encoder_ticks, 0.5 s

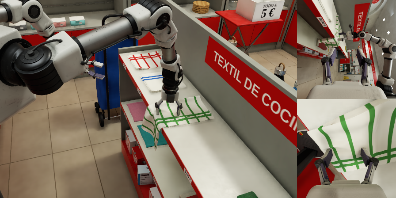R joints 109 26 84 -19 -24 148, 559 -443 908, 0 0 -100, 43 -90 0, 80. L joints 93 -13 75 106 -83 99, 584 -75 1010, 9 -99 -5, -13 -6 99, 60. Torso joints 811. Camera -372 -755 1686, 74 33 -59, 43 -90 3
3284,2346,2999,1828,1775,3727,80,3107,1906,2904,3254,1109,3177,60,811

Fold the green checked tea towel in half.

3317,2371,3022,1859,1767,3664,80,3108,1905,2906,3255,1108,3176,60,811
